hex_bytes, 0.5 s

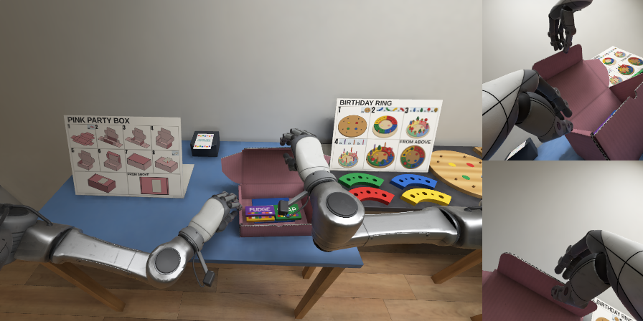R 124 346 435, -14 57 81, -3 -82 57, 19, tips 16 33 134, 25 68 135, 7 68 135, -11 69 132. L -19 508 352, 42 67 61, -38 74 -55, 4, tips 17 -40 134, 25 -61 136, 7 -61 136, -11 -61 132. Base. Head 0 41. Camera 1427, 0 66 75, 100 0 0

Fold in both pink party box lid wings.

4D175D7187BA89783ED028008008008008008008008008008008008005FB71D7728BB77674BF46800800800800800800800800800800800800800800800800800
